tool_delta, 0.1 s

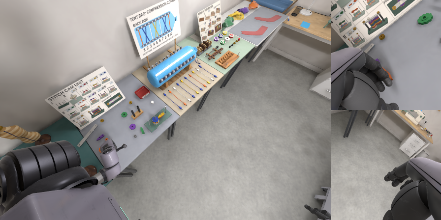R 509 587 -156, 0 100 0, 71 0 71, 96, tips 15 -12 123, 26 105 124, 5 106 125, -16 106 122, -40 102 103. L -335 841 164, 1 100 0, 70 -1 -71, 29, tips 15 -25 125, 22 -69 126, 5 -69 125, -11 -40 66, -27 -38 59. Base. Head 45 62. Camera 916, 0 88 47, 100 0 0

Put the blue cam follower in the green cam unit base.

R500500500500500500500 L466492509501500498501t500499500i500500500m500499501r500500499l500500499 B500500500 E501499
